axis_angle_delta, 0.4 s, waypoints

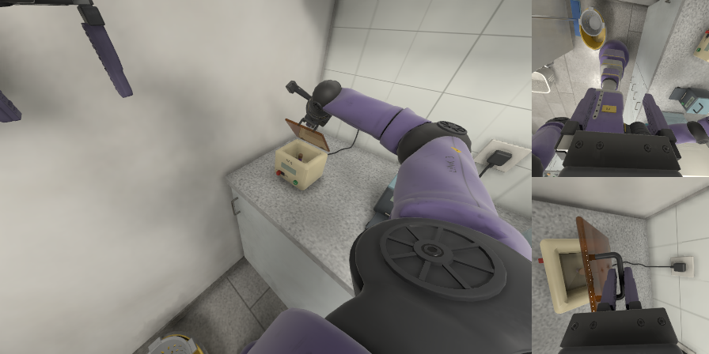R 388 -543 227, 49 -54 -68, -1 -79 62, 11. L 325 -48 438, 0 0 -100, 0 -100 0, 68. Camera 92 -61 487, 53 -50 -68, -69 -73 0

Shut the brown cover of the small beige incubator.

right position: 0.1 4.8 -3.7; rotation: -1.00 -0.02 0.04 10.4; gripper: 1.3
left position: 0.0 0.0 0.0; rotation: -0.58 -0.81 0.13 0.1
